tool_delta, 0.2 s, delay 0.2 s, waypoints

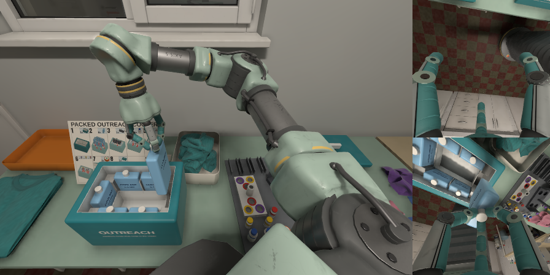R -144 338 351, 13 99 -10, 99 -12 1, 15, tips 0 -15 145, 14 8 146, -13 7 145. L -603 187 -68, 0 100 0, 79 0 62, 142, tips 0 82 147, 71 -41 147, -71 -41 147. Base. Head -38 41. Camera 729, 0 66 75, 100 0 0

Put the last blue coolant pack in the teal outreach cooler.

R502499517500500500498t500523486i470483477m528484477 L500500500500500500500 B500500500 E501500
